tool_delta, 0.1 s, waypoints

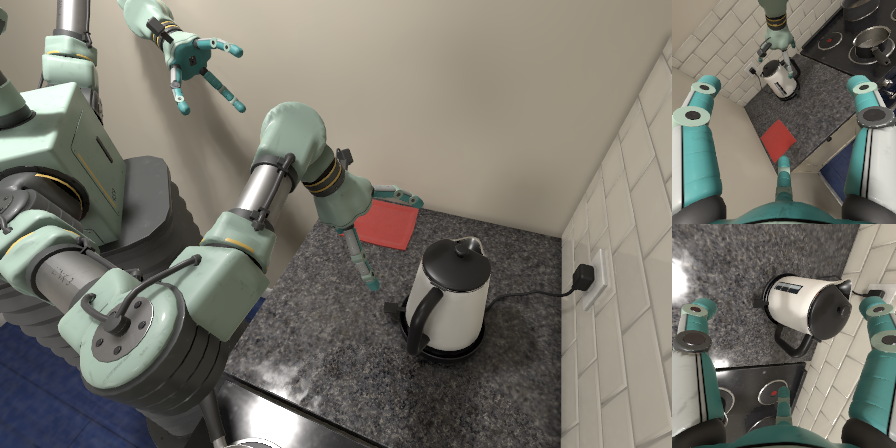R 30 449 410, 45 89 6, 72 -33 -61, 142, tips 0 -85 144, 79 46 141, -79 46 141. L -250 283 672, 66 42 -63, -71 4 -71, 142, tips 0 82 147, 71 -41 147, -71 -41 147. Camera 727, -6 71 71, 100 8 0

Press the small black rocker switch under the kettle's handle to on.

R500499500500499500384t500613491i438468514m563462515 L500500500500500500500
